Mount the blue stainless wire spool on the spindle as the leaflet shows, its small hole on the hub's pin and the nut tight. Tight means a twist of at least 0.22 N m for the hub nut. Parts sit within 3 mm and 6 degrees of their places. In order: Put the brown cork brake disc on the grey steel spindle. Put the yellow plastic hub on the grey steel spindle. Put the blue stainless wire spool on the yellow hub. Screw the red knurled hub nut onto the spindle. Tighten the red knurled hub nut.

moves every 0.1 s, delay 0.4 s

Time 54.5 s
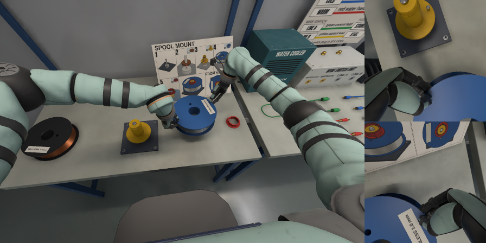C556 R530622366437561453549579536000t514544599i522555608m505552609e583579311 L494623339563562547549421537000t514457599i523445608m507447608e416549302

R469475489501501500500t502509495i495477491m502480489e479495508 L465474489501502501500t501493496i494523491
R468476488501502500500i498476491e478497507 L464475489i496524491e475486480
R467477487t503510494i498475490m503480489e478493507 L463477489t501491495i497525491m496518491e476487478
R466479487501501500500t500511494e477491508 L462479489501501500500e477489476
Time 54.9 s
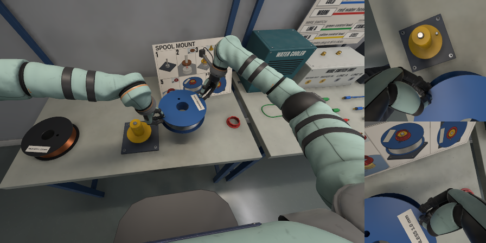C556 R517612362436561453550579535000t513544599i522554608m502552608e580574314 L480612336564561545549421537000t514456599i523446608m508448607e403540296

R466481487t500511493i494475490m496478488e476491507 L462481488501502500500t502490495i500525491m497519490e478490475
R467484486501501500500t503512493e474492506 L462483488t504490494i503525490m500520489e480493475
R467485487501502500500t503513492i500473490m499477487e473492505 L462485488500501501500t504489494i503527490e481494474
R467488487e471494504 L463488488500502501500t503489493i501528489e484495475
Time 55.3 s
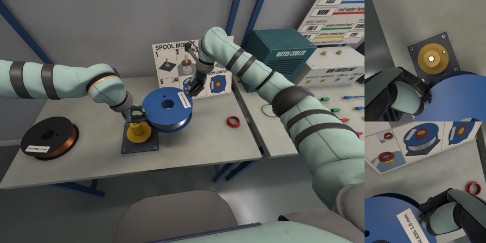C556 R503605358435561455551579534000t516545599i522554608m508552608e572572317 L465605332565562545550421536000t514456599i517446607m508448608e390535285

R467491488501502500500e471496502 L463490489e485497475
R469495488e472497500 L465494489e488499478
R474500488e475501498 L470500489501501501500e491501483
R485505491e482505497 L481505492m500520488e496504493
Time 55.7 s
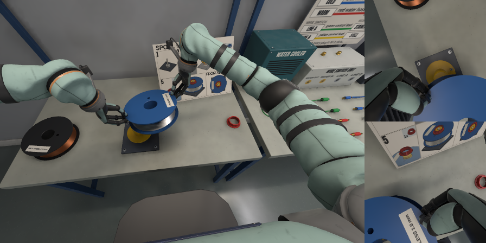C556 R487601354434561456551579533000t515545599i518556608m505551608e563570320 L449601329566561543551421534000t514455598i517444608m502449607e380531272

R495507494e490506497 L492506495e499506502
R502502497e495503499 L499501497500501501500e501504505
Re497499500 Le502501505
Re497497500
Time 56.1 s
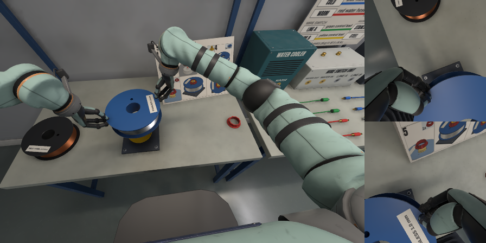C556 R473602350434561457552579532000t515545599i523554608m506552609e552570320 L434603325567561542551421534000t514455598i520446608m504448608e374531260

Re497496500
R503491495501500500500
R503492496
L501492496
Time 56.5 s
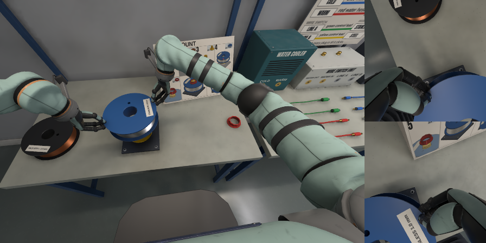C556 R470606349434561457552579532000t515545599i523554608m506552609e550572319 L432607325567562541552421534000t515455598i520446608m506448608e373532260

R505496496 L503495495
R506499494 L504499493
R506501494501501500500 L503501493
R504501495 L502501494
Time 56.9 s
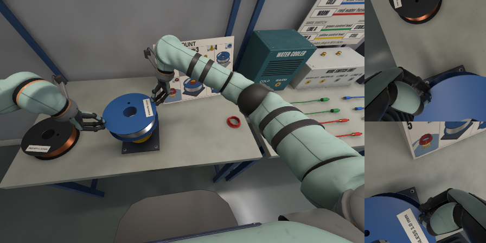C556 R470606349434561457552579532000t515545599i523554608m506552609e550572319 L431607325567562541552421533000t515455598i520446608m506448608e373532260

R503502496 L501502495
R503503496 L500503496
R503504497 L501505496
R504506497 L502506496
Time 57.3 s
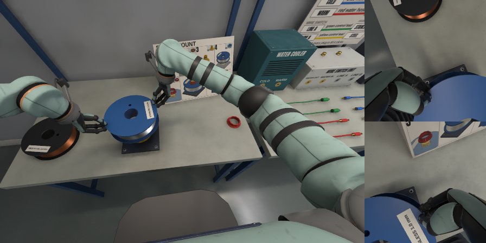C556 R471609348433561458552579532000t515545599i523554608m506552609e551574318 L432609324567562541552421533000t515455598i520446608m506448608e373533260

R504508497 L502508496
R504510497 L501509495
R503508497 L501508495e502505506
R503506497 L501506495e502503505
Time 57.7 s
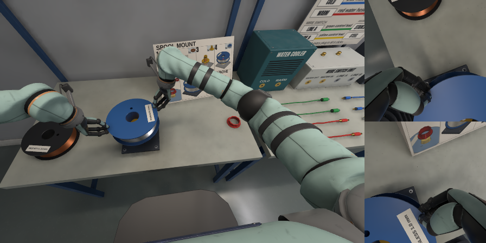C556 R471614348433561458553579531000t515545599i523554608m506552609e551577317 L432614324567562541552421533000t515455598i520446608m506448608e373536261

R503502497 L501502496e502502505
R503499497 L501499496
R504500497 L501500496
R504498498 L501498497
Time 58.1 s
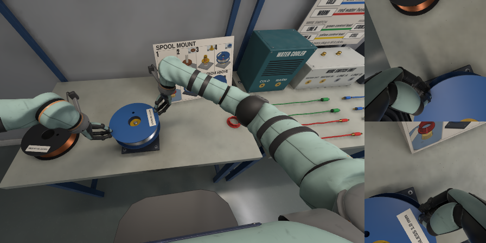C556 R471621348433561458552579531000t515545599i523554608m506552609e551581316 L432621323567562541552421533000t515455598i520446608m506448608e374539264

R503499497 L501499496
R503498497 L501499495
R503495497
hold
